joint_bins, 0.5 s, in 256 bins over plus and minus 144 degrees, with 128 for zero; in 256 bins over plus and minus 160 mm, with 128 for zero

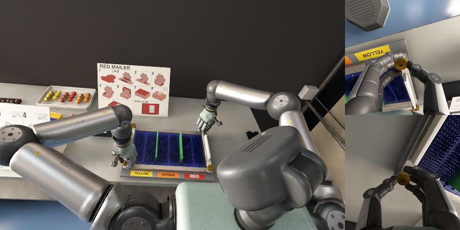R joints 113 2 -130 65 -65 40 32, 628 -66 44, -7 0 -100, -51 86 3, 24, tips 0 -19 145, 23 11 146, 0 22 148, -23 12 146. L joints 132 66 -130 131 -79 9 41, 400 336 45, 3 1 -100, 34 94 2, 23, tips 0 17 143, 23 -8 143, 0 -23 146, -23 -7 143. Torso joints 670. Base. Camera -83 214 806, 73 -9 -68, -2 -99 11

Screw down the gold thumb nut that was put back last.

128 128 128 128 128 128 128 18 128 128 128 128 128 128 128 128 128 128 128 128 129 127 127 128 129 128 75 15 128 132 132 128 127 130 128 129 128 128 126 130 129 128 128 128
